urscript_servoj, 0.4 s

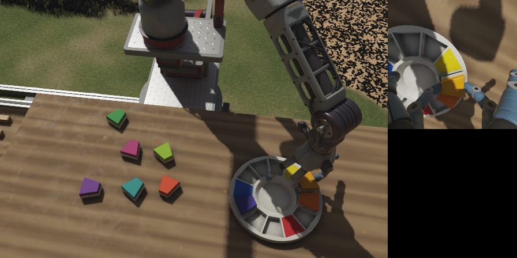R joints -43 54 71 0 55 -73, 785 470 892, 0 0 -100, -43 90 0, 126, tips 18 -98 131, 18 104 128, -18 30 148, -18 -29 147. Torso joints 430. Camera 1249 227 1716, -57 -7 -82, -12 99 0
servoj([-0.7430, 0.9404, 1.2454, -0.0014, 0.9602, -1.2711])
rq_move(0)
set_thumb([0.018, -0.098, 0.131])
set_index([0.018, 0.104, 0.128])
set_middle([-0.018, 0.030, 0.148])
set_ring([-0.018, -0.029, 0.147])
set_torso([0.430])

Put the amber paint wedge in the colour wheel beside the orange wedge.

servoj([-0.7429, 0.9523, 1.2489, -0.0014, 0.9436, -1.2710])
set_thumb([0.018, -0.098, 0.132])
set_middle([-0.018, 0.015, 0.145])
set_ring([-0.018, -0.015, 0.143])
